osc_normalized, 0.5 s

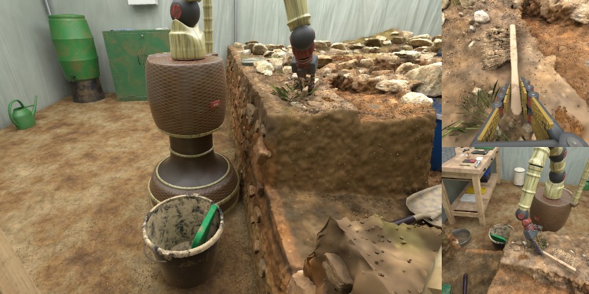R 495 287 688, -12 62 -78, 98 21 1, 21. Camera 959 -746 955, -62 64 -46, 72 69 -2

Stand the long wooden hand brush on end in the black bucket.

[-0.033, -0.019, 0.193, 0.000, 0.000, 0.000, 1.00]
